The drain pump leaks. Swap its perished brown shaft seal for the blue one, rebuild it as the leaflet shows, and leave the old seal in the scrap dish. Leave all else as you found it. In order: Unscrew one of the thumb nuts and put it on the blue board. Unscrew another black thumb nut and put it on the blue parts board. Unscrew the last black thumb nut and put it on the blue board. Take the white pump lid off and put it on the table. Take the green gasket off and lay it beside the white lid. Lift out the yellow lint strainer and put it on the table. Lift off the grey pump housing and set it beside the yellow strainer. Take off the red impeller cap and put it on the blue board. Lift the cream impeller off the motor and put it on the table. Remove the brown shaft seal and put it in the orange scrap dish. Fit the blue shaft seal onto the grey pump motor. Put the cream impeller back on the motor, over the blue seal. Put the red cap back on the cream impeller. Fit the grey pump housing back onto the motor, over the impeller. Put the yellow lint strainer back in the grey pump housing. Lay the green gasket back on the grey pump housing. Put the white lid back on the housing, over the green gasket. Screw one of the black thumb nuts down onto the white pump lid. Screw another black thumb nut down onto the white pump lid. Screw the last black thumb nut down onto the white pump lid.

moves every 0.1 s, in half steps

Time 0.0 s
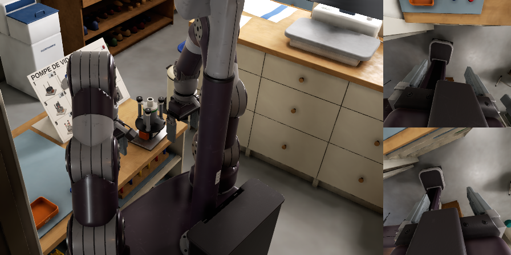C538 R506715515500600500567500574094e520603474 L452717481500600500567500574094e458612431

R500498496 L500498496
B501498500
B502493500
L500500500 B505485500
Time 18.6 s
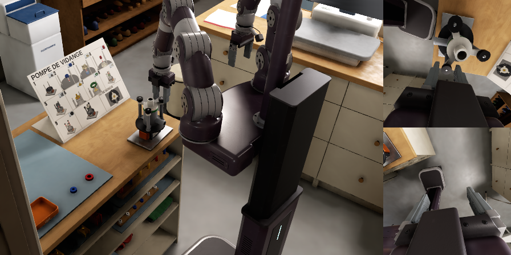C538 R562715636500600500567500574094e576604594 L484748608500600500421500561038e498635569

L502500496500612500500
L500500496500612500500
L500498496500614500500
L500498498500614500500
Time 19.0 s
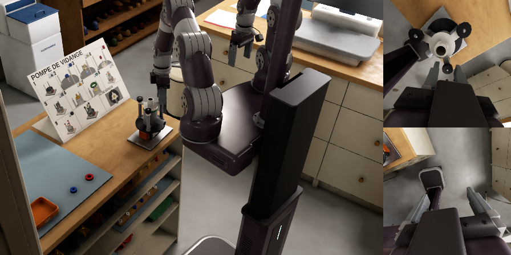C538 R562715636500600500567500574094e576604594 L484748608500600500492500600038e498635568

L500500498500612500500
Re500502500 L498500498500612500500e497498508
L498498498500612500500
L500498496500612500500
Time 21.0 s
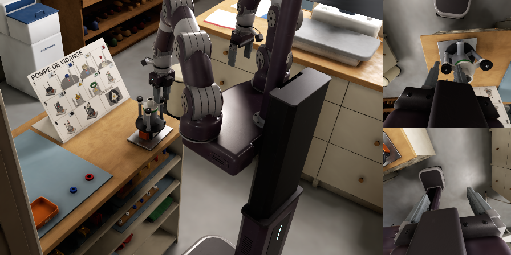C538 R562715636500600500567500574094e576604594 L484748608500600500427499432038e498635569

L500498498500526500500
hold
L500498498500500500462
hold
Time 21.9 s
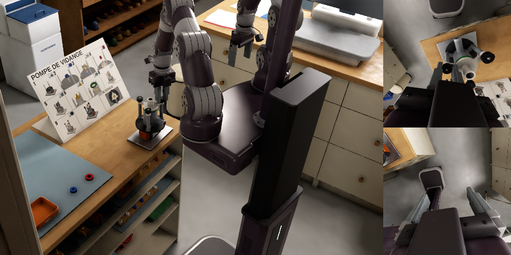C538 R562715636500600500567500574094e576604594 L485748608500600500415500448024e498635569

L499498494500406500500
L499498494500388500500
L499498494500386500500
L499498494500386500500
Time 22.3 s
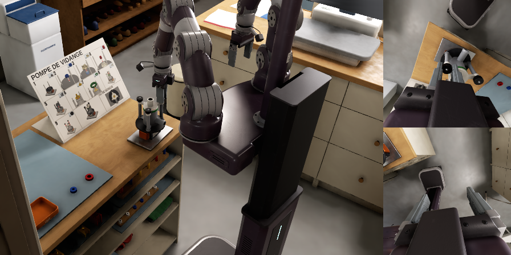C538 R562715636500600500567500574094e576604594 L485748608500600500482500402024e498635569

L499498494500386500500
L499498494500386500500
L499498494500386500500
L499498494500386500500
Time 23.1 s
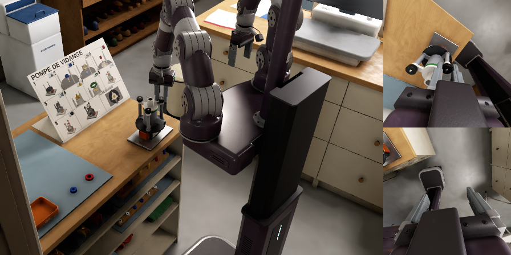C538 R562715636500600500567500574094e576604594 L485748608500600500600500491024e498635569

L499498492500386500500
L499498492500386500500
L499498492500386500500
L499498492500386500500
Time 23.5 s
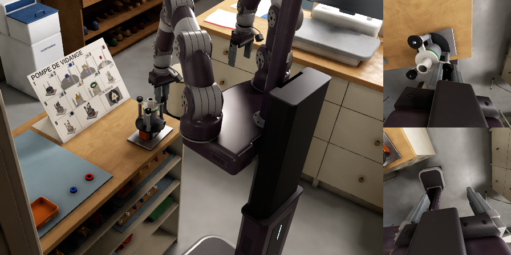C538 R562715636500600500567500574094e576604594 L485748608500600500574500567024e498635569

L499498492500386500500
L499498492500384500500
L499498492500384500500
L499498494500386500500
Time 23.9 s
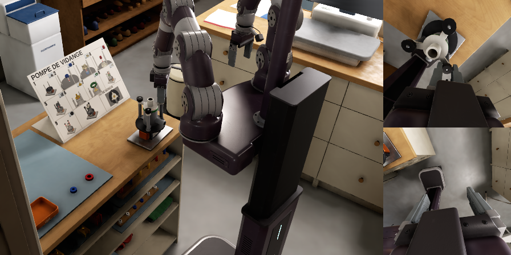C538 R562715636500600500567500574094e576604594 L484748608500600500500500600024e498635568

L499496494500386500500
L499496494500386500500
L499496494500386500500
L499496494500386500500
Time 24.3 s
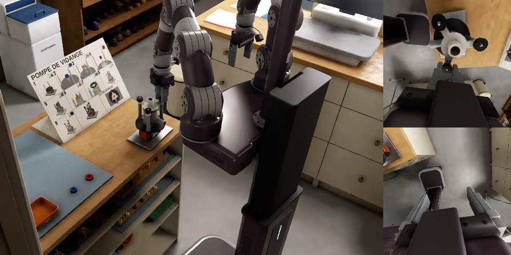C538 R562715636500600500567500574094e576604594 L484748608500600500427500568024e498635568

L499496494500384500500
L499496494500384500500
L499496494500392500515
L499496494500432500514
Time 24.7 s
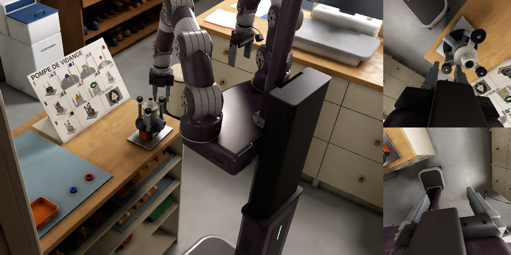C538 R562715636500600500567500574094e576604594 L484748608500600500400500497039e498635568

hold
L500500498500496500500
L502500498500506500500
L502498498500546500500
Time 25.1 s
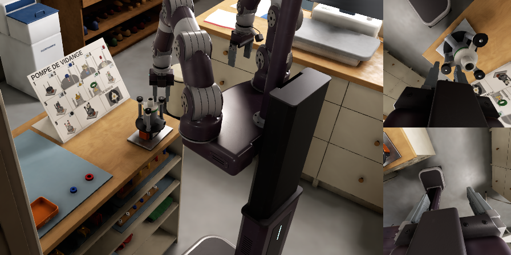C538 R562715636500600500567500574094e576604594 L484748608500600500400500497038e497635568

L500498498500588500500
L500498498502610500500
L500498496502612500500
L500498496500612500500
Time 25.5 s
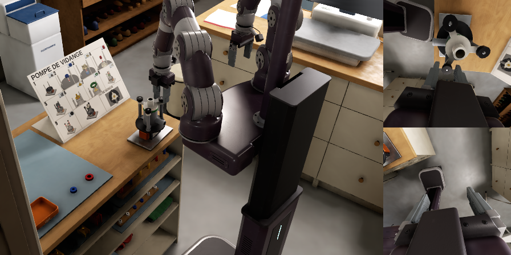C538 R562715636500600500567500574094e576604594 L484748608500600500428500569038e498635568

L500500496500614500500
L500500498500614500500
L500498498500612500500
L500498498500612500500
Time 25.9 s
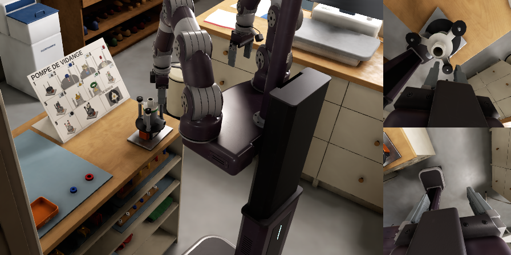C538 R562715636500600500567500574094e576604594 L484748608500600500502500600038e498635568

L502498498500612500500
L502498498500612500500
L500498496500612500500
L500500496500612500500
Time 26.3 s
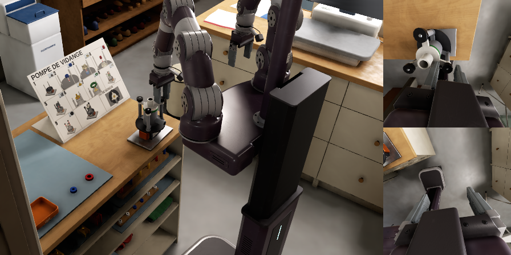C538 R562715636500600500567500574094e576604594 L485748608500600500568500573038e498635568

L500500496500612500500
L500498496500614500500
L500496496500614500500
L500498496500612500500
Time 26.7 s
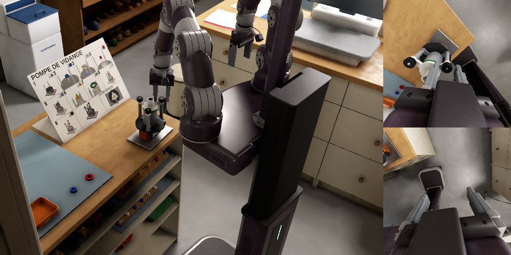C538 R562715636500600500567500574094e576604594 L485748607500600500599500488038e498635568

L500498498500612500500
L498498498500612500500
L500498498500612500500
L500500496500612500500
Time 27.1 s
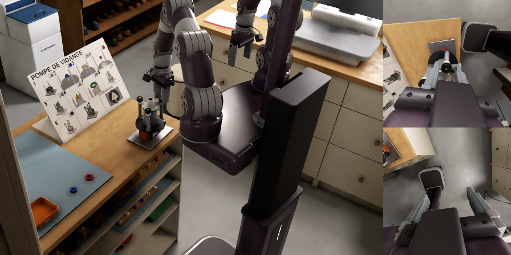C538 R562715636500600500567500574094e576604594 L485748608500600500559500419038e498635568

L500500496500612500500
L500498496500614500500
L500498496502614500500
L500498496502612500500
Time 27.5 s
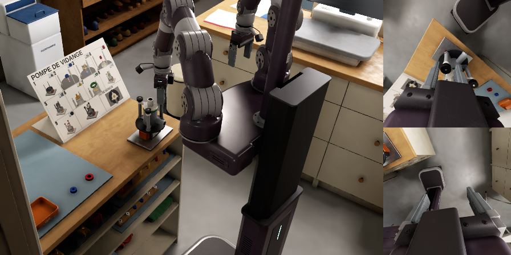C538 R562715636500600500567500574094e576604594 L485748607500600500479500402038e498635568

L500500496500612500500
L500498498500612500500
L500498498500604500500
L500498496502566500500
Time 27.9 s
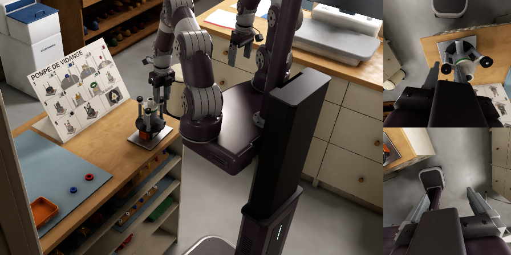C538 R562715636500600500567500574094e576604594 L485748608500600500417500444038e498635568

L500498496
L500498498500504500500
L500498498500500500462
hold
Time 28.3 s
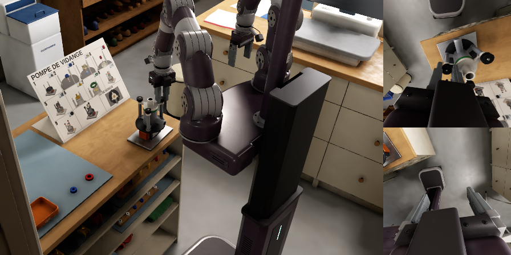C538 R562715636500600500567500574094e576604594 L485748608500600500415500448025e498635568

hold
hold
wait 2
L498498496500454500500
L498496496500408500500
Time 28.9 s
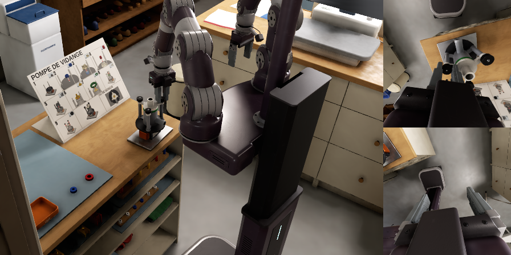C538 R562715636500600500567500574094e576604594 L485748608500600500422500438024e498635568

L498496496500386500500
L499496494500384500500
L497496494500386500500
L495496493500386500500
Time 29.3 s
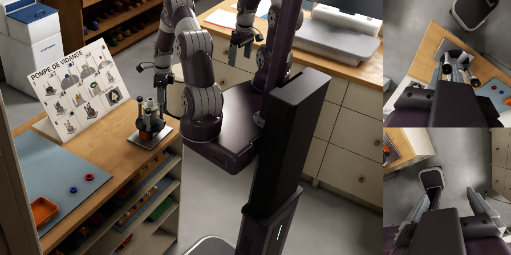C538 R562715636500600500567500574094e576604594 L485748608500600500492500400024e498635568

L495496491500386500500
L495498491500384500500
L497498492500386502500
L497498492498386502500
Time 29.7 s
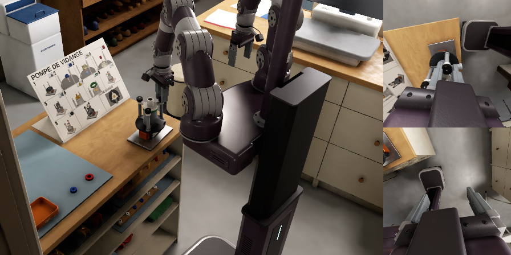C538 R562715636500600500567500574094e576604594 L485748608500600501569500427024e498635568

L497498492498386500500
L497496490500384500500
L499496490500384500500
L499496490498386500500
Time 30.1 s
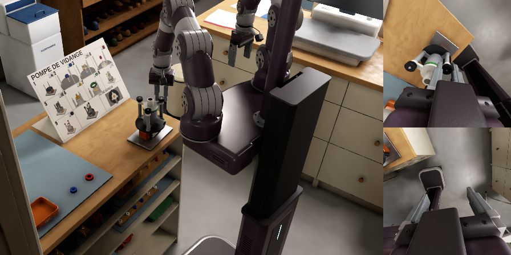C538 R562715636500600500567500574094e576604594 L484748608500600501600500502024e498635567

L501496490498386500500
L501496490498386500500
L501496490498386500500
L501496490498386500500
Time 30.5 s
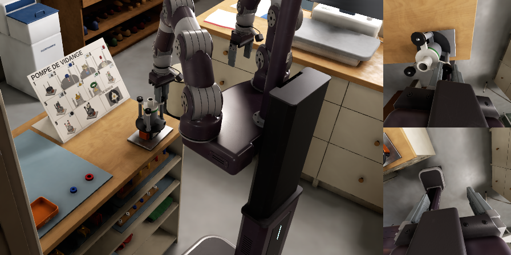C538 R562715636500600500567500574094e576604594 L484748608500600500566500575024e498635567

L501494492500384500500
L501496492500386500500
L503496494500386500500
L500496496498394498500
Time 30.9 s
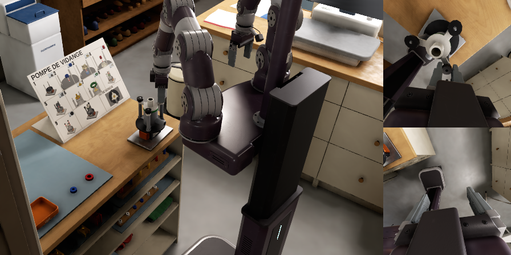C538 R562715636500600500567500574094e576604594 L484747608499600501489499599024e498635567

L500492496500432498500
L500490496500472500500
L500492496
hold
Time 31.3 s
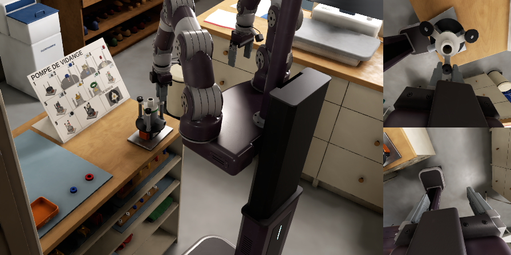C538 R562715636500600500567500574094e576604594 L484746608500600500459500591024e498634567

hold
hold
L496474496500514500500
L491456491500526500500
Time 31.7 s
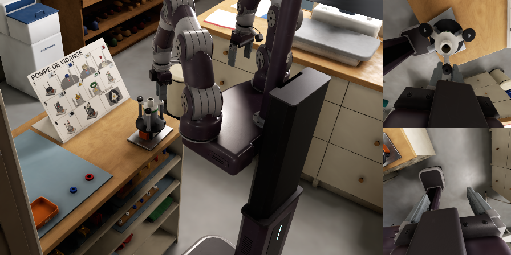C538 R562715636500600500567500574094e576604594 L484743608500600500465500594024e498633566

L475462475500532500500
L456478459500532500500
L434490442500530500500
L422498429500530500500
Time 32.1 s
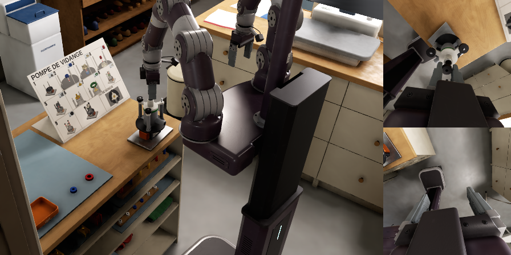C538 R562715636500600500567500574094e576604594 L473739598500600501487499599024e494628560

L418510422500532500500
L419520420498532502500
L423532421498530502500
L426540425500530502500
